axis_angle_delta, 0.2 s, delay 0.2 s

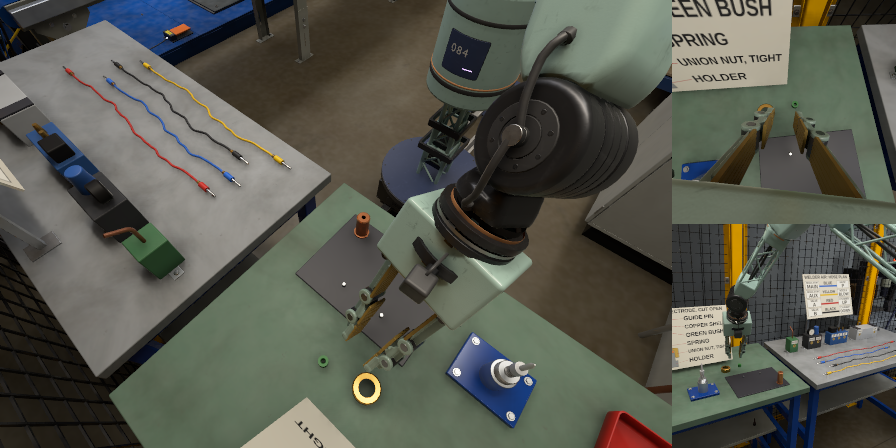R 984 294 106, 43 -10 -90, -22 -97 0, 40. Camera 1090 322 588, -40 -34 -85, -66 75 0

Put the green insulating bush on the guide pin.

position: 2.9 -3.2 -3.6; rotation: -0.10 -0.48 -0.87 3.2
